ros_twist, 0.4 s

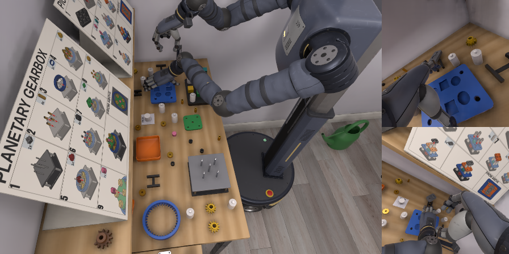R 550 -39 1101, 0 0 -100, 100 0 0, 40, tips 15 19 124, 24 74 126, 6 74 125, -10 40 66, -21 39 59. L 599 -82 836, 6 -12 -99, -98 -22 -3, 96, tips 15 33 110, 21 -126 111, 4 -127 112, -12 -127 108, -30 -122 87. Base. Camera 399 740 1710, 3 -56 -83, -99 -10 3

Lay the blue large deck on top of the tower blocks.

right_twist: {linear: {x: 0.000, y: 0.000, z: 0.000}, angular: {x: 0.00, y: 0.00, z: 0.00}}
right_gripper: {position: 0.040}
right_thumb: {thumb_x: 0.000, thumb_y: 0.000, thumb_z: 0.000}
right_index: {index_x: 0.000, index_y: 0.000, index_z: 0.000}
right_middle: {middle_x: 0.000, middle_y: 0.000, middle_z: 0.000}
right_ring: {ring_x: 0.000, ring_y: 0.000, ring_z: 0.000}
right_little: {little_x: 0.000, little_y: 0.000, little_z: 0.000}
left_twist: {linear: {x: 0.001, y: 0.001, z: -0.037}, angular: {x: 0.00, y: 0.00, z: 0.00}}
left_gripper: {position: 0.096}
left_thumb: {thumb_x: 0.000, thumb_y: 0.000, thumb_z: 0.000}
left_index: {index_x: 0.000, index_y: 0.000, index_z: 0.000}
left_middle: {middle_x: 0.000, middle_y: 0.000, middle_z: 0.000}
left_ring: {ring_x: 0.000, ring_y: 0.000, ring_z: 0.000}
left_little: {little_x: 0.000, little_y: 0.000, little_z: 0.000}
cmd_vel: {linear: {x: 0.000, y: 0.000}, angular: {z: 0.000}}
